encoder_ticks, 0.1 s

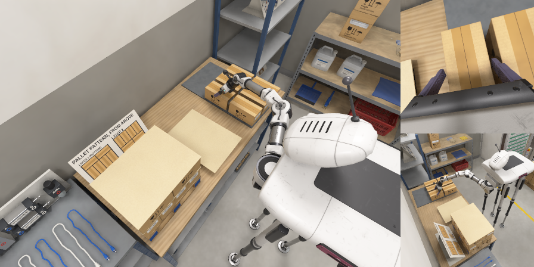R joints 78 101 -111 63 -56 44 -24, 796 -498 971, 57 -3 -82, -5 -100 1, 107. Torso joints 685. Base. Camera 243 481 2081, 34 -45 -83, -80 -60 0
2932,3202,780,2759,1407,2550,1776,107,685,0,0,2048

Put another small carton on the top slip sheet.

2932,3202,780,2759,1407,2550,1776,91,685,0,0,2048
